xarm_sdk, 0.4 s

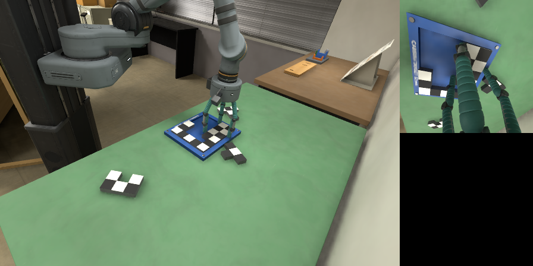R 529 -50 27, 0 0 -100, 94 35 0, 90. Base. Camera 441 -696 478, 3 80 -60, 99 4 9
arm.set_servo_cartesian([529.3, -50.3, 27.1, -179.8, 0.1, 110.5])
arm.set_gripper_position(599)
base.move(0.0, 0.0, 0.0)

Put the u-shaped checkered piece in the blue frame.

arm.set_servo_cartesian([529.6, -50.7, 27.0, -179.8, 0.1, 110.4])
arm.set_gripper_position(685)
base.move(-0.1, -0.1, 0.0)
